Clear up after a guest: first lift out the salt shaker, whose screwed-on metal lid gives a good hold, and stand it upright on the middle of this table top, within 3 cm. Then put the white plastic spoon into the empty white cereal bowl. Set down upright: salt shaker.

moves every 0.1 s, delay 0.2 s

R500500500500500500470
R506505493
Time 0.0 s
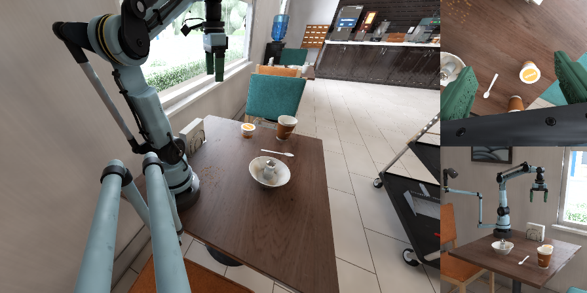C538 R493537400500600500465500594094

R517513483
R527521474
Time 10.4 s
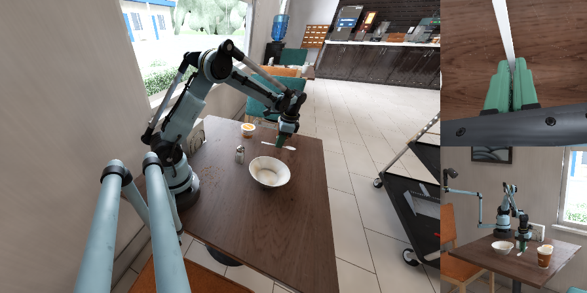C538 R561601379489599503528500596008

R463488454504500514500
R465491456503500512500
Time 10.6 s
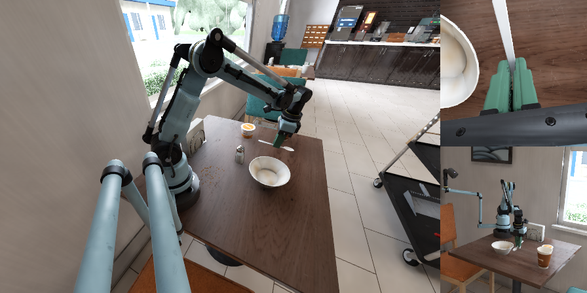C538 R553598370480598506528500596008

R469495460503500510500
R477504470502500507500
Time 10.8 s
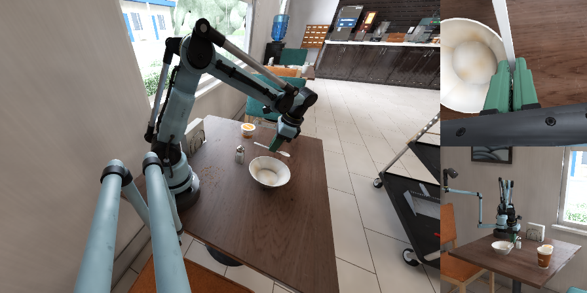C538 R546596360471595509528500596008

R484511480500500504500
R492509490
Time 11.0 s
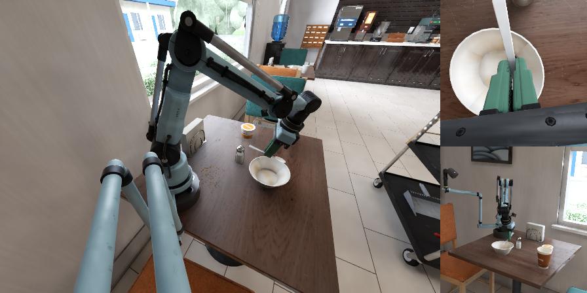C538 R540596353466593511528499596008

R497504496500500501500
hold
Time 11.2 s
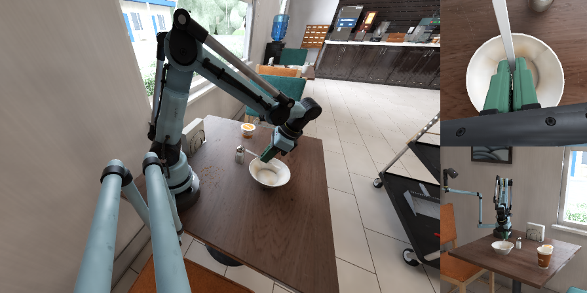C538 R539598351465593511529500596008

hold
R501515501
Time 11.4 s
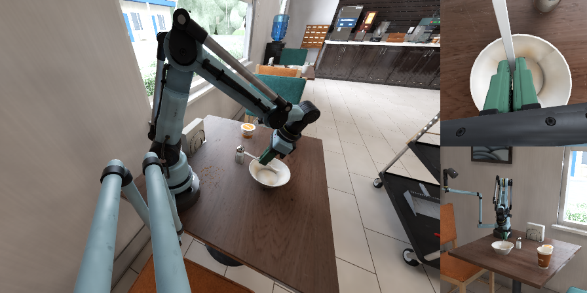C538 R538598350465593511529499596008

R502528501
R501528501
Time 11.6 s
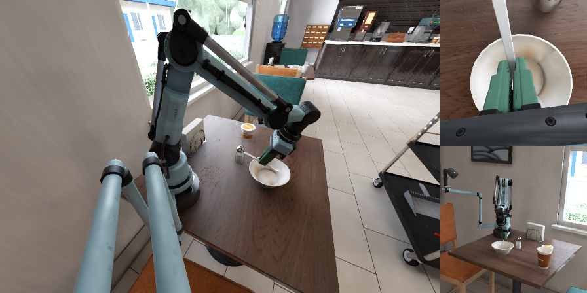C538 R538601351465593511529500596008

R501521500
R501511500
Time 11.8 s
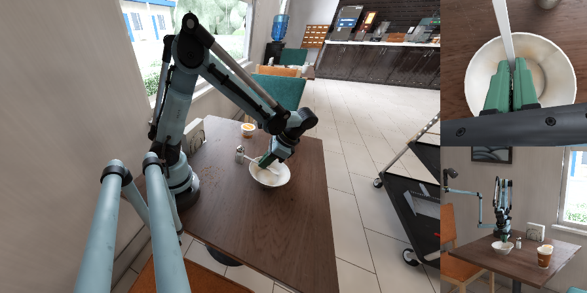C538 R539606351464593511528500596008

R500503500
hold
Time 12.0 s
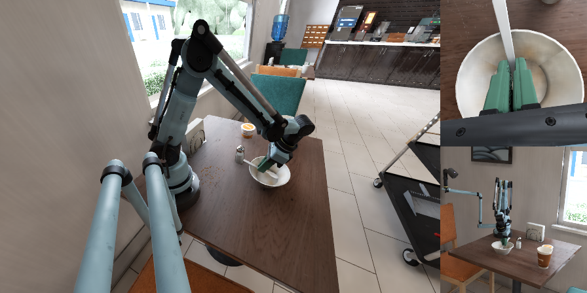C538 R539610351464593511528500596008

R500500500
R500500500500500500516
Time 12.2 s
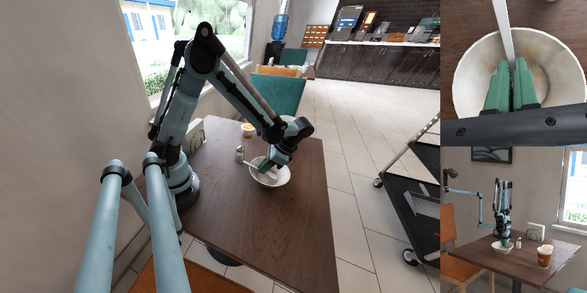C538 R539610351465593511528500596008

hold
hold
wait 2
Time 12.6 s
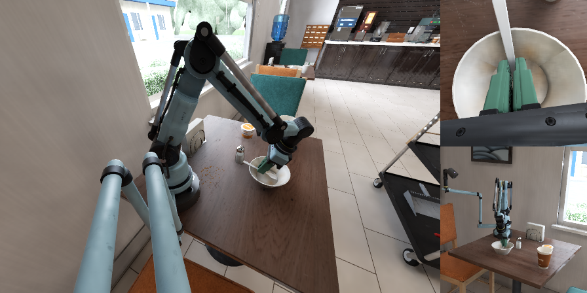C538 R539610351465593511528500596019

hold
hold
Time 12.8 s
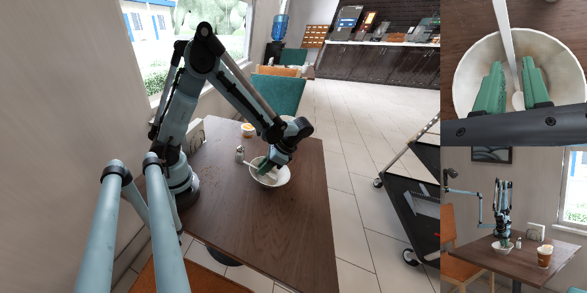C538 R539610351465593511528500596024

hold
R504486499
R508473498499500498500
R508468497497500492500
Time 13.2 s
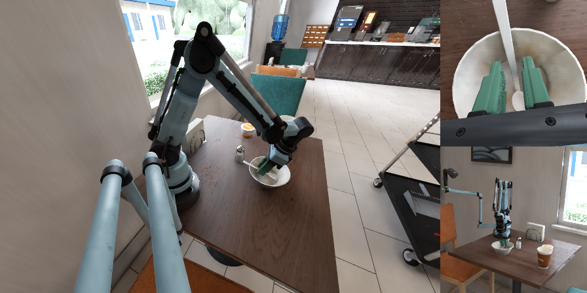C538 R539609351465593511528500596024

R507469498496500486500
R506471498495500484500
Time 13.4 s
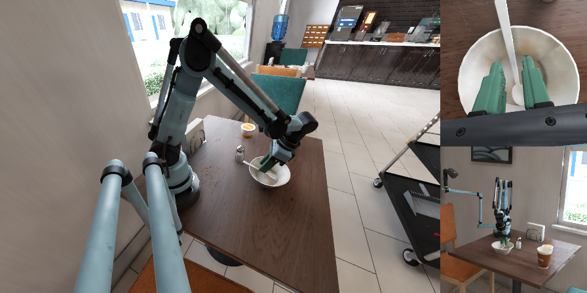C538 R540601349467594510530500596024

R506473498495500483500
R505473498495500484500
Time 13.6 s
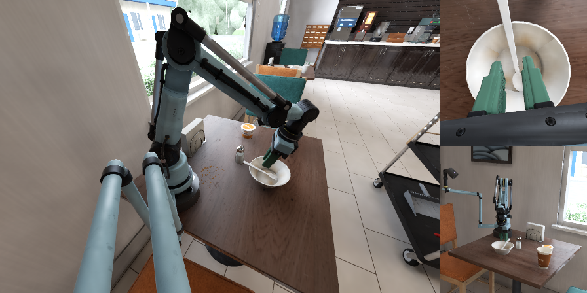C538 R543594350481598506528500596024

R504473499496500487500
R502483500497500492500
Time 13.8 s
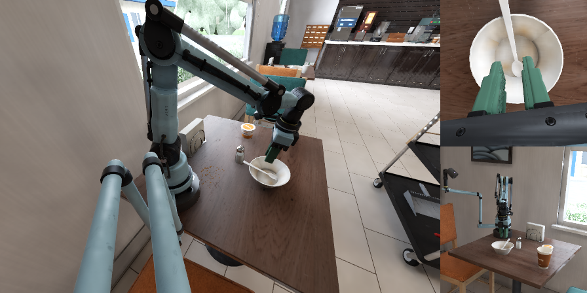C538 R544590349490599503528500596024

R501494500499500497500
hold
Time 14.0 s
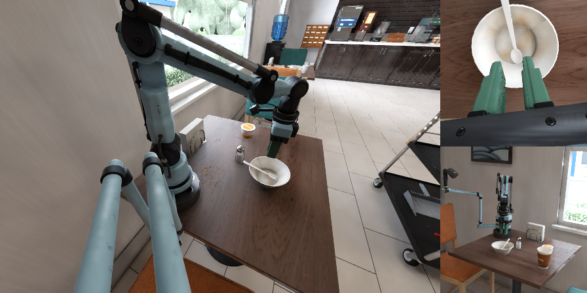C538 R544584349499600501528500596024

hold
hold
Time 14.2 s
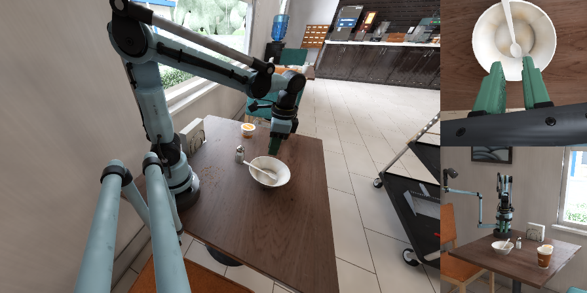C538 R545584349500600500528500596024

hold
hold
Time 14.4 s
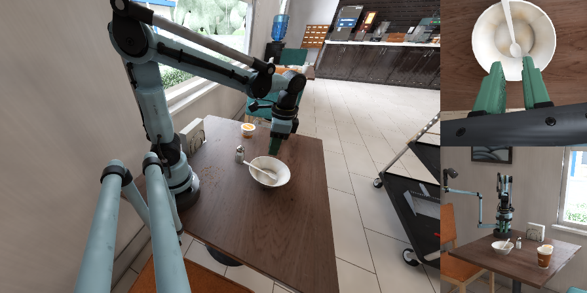C538 R545584349500600500528500596024

hold
hold
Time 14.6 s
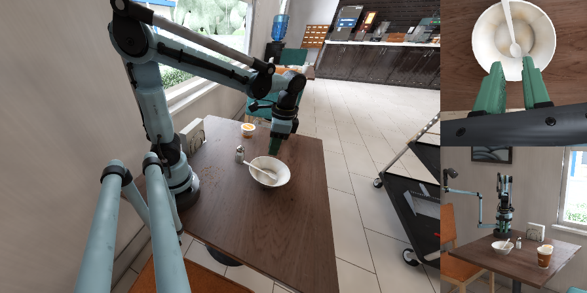C538 R545584349500600500528500596024

hold
hold
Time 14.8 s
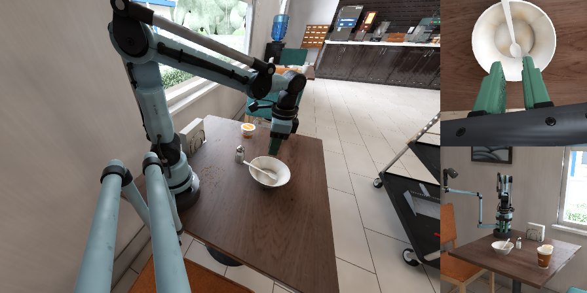C538 R545584349500600500528500596024

hold
hold
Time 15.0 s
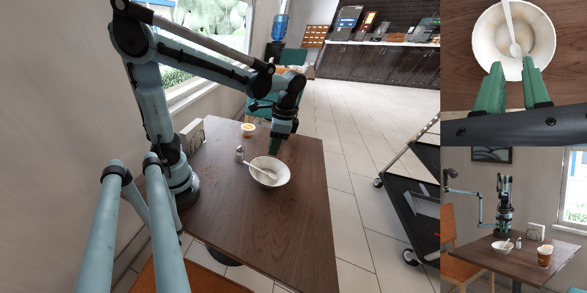C538 R545584349500600500528500596024

done
